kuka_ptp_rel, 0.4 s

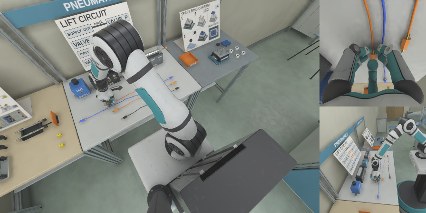R joints -20 39 103 12 35 -108, 569 214 16, 2 13 -99, -47 88 11, 25, tips 0 -18 146, 17 -5 146, 13 18 146, 12 -17 93, -21 -7 147. Torso joints 664. Base. Camera -2 153 773, 41 -26 -87, -53 -85 0

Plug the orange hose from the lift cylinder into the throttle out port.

PTP_REL {A1 0.00, A2 0.04, A3 -0.06, A4 -0.02, A5 0.04, A6 0.02}
GRIP(19.1)
SET_index({index_x 0.5, index_y -1.5, index_z 0.9})
SET_middle({middle_x -6.1, middle_y -7.8, middle_z -1.4})
SET_little({little_x 9.9, little_y 3.0, little_z -1.4})
